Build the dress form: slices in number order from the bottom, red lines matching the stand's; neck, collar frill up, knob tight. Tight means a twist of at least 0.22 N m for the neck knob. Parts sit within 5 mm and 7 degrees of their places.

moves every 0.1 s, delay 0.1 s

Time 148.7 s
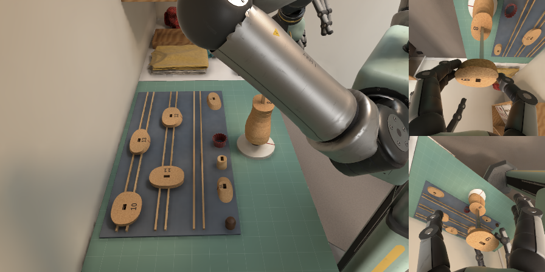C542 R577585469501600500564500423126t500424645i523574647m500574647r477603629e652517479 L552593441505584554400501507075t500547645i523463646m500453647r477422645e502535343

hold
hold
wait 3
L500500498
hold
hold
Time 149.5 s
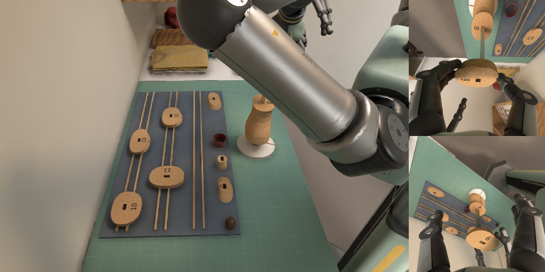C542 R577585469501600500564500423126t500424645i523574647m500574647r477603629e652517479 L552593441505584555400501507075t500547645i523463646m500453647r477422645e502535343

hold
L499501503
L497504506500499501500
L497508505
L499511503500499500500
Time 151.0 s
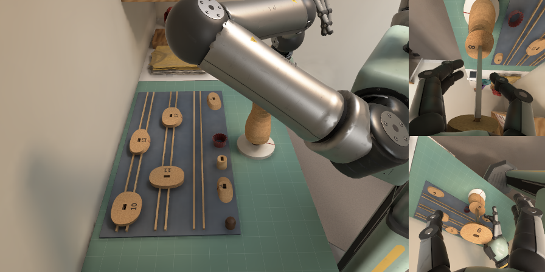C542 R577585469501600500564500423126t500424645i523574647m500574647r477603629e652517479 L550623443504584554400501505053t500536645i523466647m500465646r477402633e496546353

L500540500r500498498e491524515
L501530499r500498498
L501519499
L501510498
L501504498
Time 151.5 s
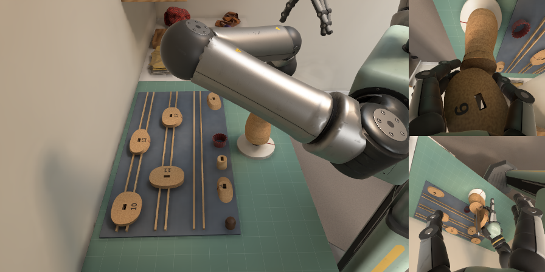C542 R576585469501600500564500423126t500424645i523574647m500574647r477603629e652517479 L550640443503584554400501505059t500539645i523462646m500462647r477398629e493557361

Lm500501500
hold
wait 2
L501498499500500499500t500502500i500498500m500499500
L501497498500500498500t500506499i500495500m500495499
L502495497500501496500t500511499i500491500m500490499
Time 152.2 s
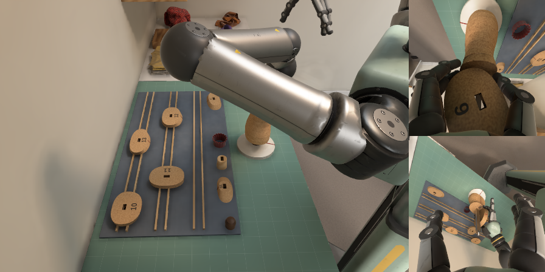C542 R576585469501600500564500423126t500424645i523574647m500574647r477603629e652517479 L550641443504584554400501505060t500539645i523462646m500462647r477397629e492558361

L503493496499501494500t500509500m500491500
L502493496499500494500t500505500m500495500
L502493496499500494500
L502496497500501496500
hold
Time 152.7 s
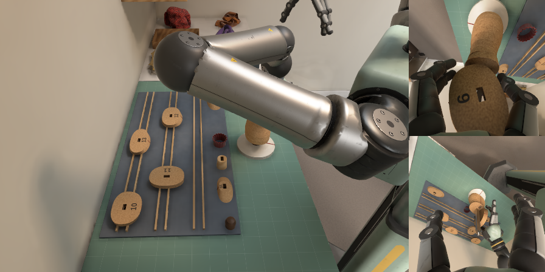C542 R576585469501600500564500423126t500424645i523574647m500574647r477603629e652517479 L551638442512584553401511506078t500549645i523454646m500453646r477397629e490560355

L501499499
hold
Lt500501500i500499500m500499500
L501498499499500498500t500504500i500495500m500496500
L500495499499500496500t500507500i500493500m500493500
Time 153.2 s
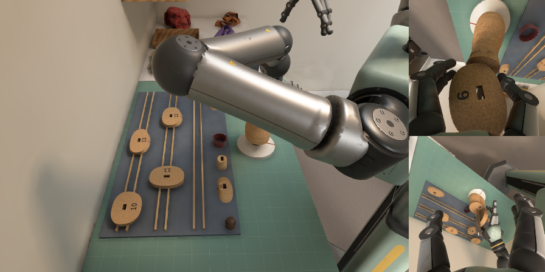C542 R576585469501600500564500423126t500424645i523574647m500574647r477603629e652517479 L551638442514584553401512507078t500549645i523453646m500453646r477397629e490560354

L499493499499500494500
L499492499499501492500i500496500
L498491499499501491500
L497490499499501491500
L497490500499501490500
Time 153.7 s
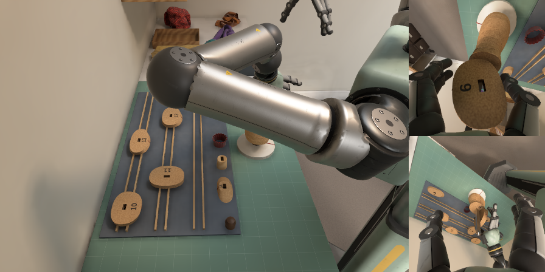C542 R576585469501600500564500423126t500424645i523574647m500574647r477603629e652517479 L551635442523583551403523507091t500555645i523447647m500446646r477397629e487564347

L498491499499501491500
L498493499500501493500
L498495499500501494500
hold
L500498500
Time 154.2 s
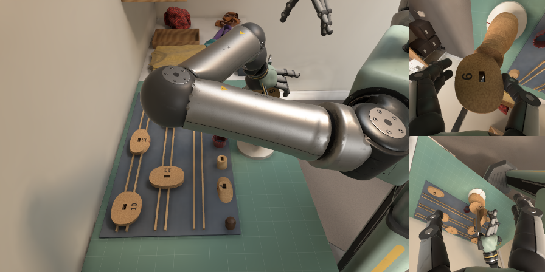C542 R576585469501600500564500423126t500424645i523574647m500574647r477603629e652517479 L550630442537579549408538508092t500555645i523446647m500446646r477397629e486568341

Le501496500
hold
hold
L501500499499498500500
L501500499498497500500
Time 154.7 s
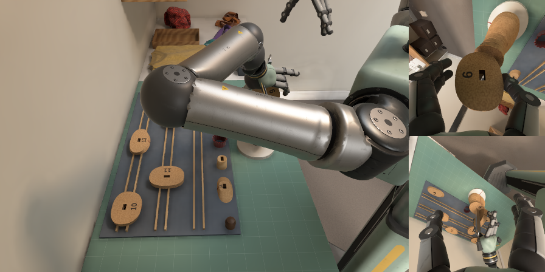C542 R576585469501600500564500423126t500424645i523574647m500574647r477603629e652517479 L549630442538578549409539508092t500555645i523446647m500446646r477397629e486567341

L502500500498496501500
L502500500498496501500
L502500500499498500500
hold
L500499499
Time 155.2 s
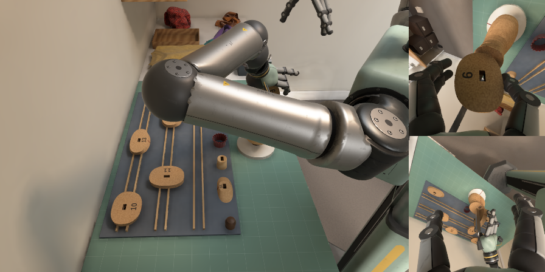C542 R576585469501600500564500423126t500424645i523574647m500574647r477603629e652517479 L550630442535580549408539502092t500555645i523446647m500446646r477397629e486566343

hold
hold
hold
L500500499t500495500i500502500m500503500
L499500499t500492500i500505500m500506500
L499500499t500491500i500509500m500509500
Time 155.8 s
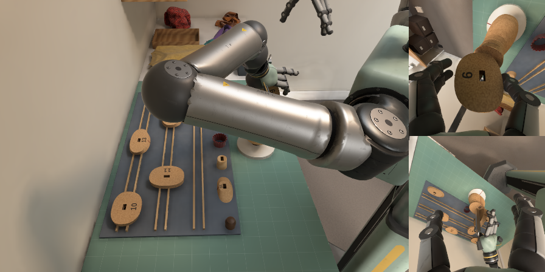C542 R576585469501600500564500423126t500424645i523574647m500574647r477603629e652517479 L549630442535580549408539502088t500553645i523447647m500447646r477397629e486566342

L499500499t500491500i500511500m500506500
Li500505500m500506500
Lt500506500i500505500m500501500
Lt500502500i500502500m500505500r500501502
Lt500495500i500506500m500509500r500503503
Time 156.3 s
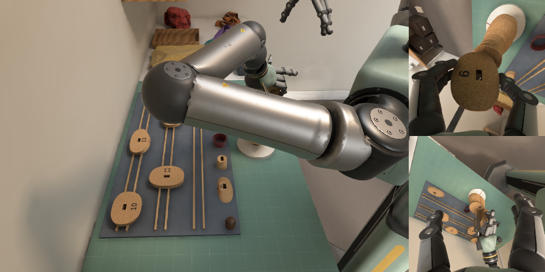C542 R576585469501600500564500423126t500424645i523574647m500574647r477603629e652517479 L549630442535580549408539502078t500548645i523456647m500452646r477397629e486566342

Lt500488500i500508500m500512500r500506505
Lm500510500r500506505
Lt500486499i500510499m500514499r500506505
Lt500486499m500515499r500506505
Li500511498r500507505
